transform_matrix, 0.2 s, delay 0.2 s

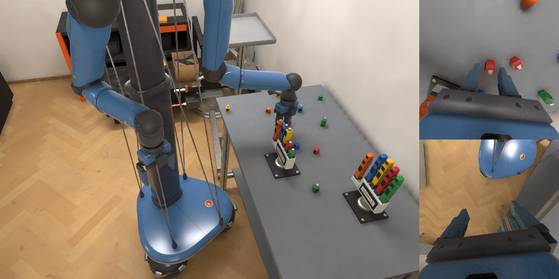R 209 -205 989, 0 0 -100, 0 100 0, 94. L 269 423 855, 0 0 -100, 17 99 0, 42. Base. Camera 762 -500 1770, -50 48 -72, 68 73 1
right matrix: -1.000 0.000 0.000 0.209 0.000 1.000 0.000 -0.205 0.000 0.000 -1.000 0.989; gripper: 0.094
left matrix: -0.985 0.171 0.001 0.269 0.171 0.985 0.001 0.423 -0.001 0.001 -1.000 0.855; gripper: 0.042
base: 0.000 0.000 0.000

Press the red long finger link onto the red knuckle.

right matrix: -1.000 0.000 0.000 0.210 0.000 1.000 0.000 -0.205 0.000 0.000 -1.000 0.989
left matrix: -0.985 0.171 0.002 0.269 0.171 0.985 0.003 0.424 -0.002 0.003 -1.000 0.830; gripper: 0.032
